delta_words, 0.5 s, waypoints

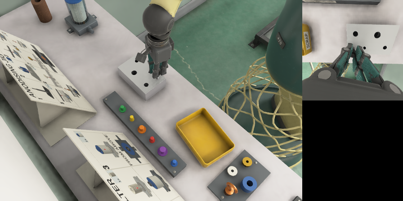R 12 764 571, 0 100 0, -44 0 90, 12. Camera 868, -1 86 51, 100 1 0

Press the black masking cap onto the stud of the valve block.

R left 2 down 12 away 1 tipaway 0 close 12
